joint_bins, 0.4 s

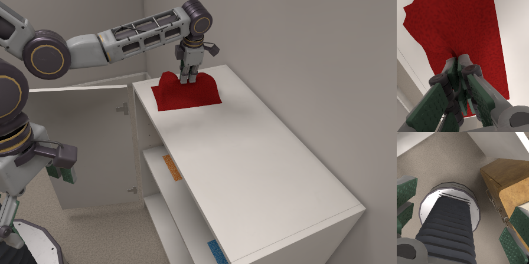R joints 70 21 -77 98 -107 98 -106, 507 23 1040, 0 0 -100, 0 -100 0, 112. L joints 35 15 43 66 -25 -99 -11, 511 686 887, -12 15 -98, 58 -79 -20, 2. Torso joints 456. Camera 813 -171 1480, -20 71 -68, 94 34 7

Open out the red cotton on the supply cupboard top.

128 128 128 128 128 128 128 255 135 115 98 126 101 120 153 3 128
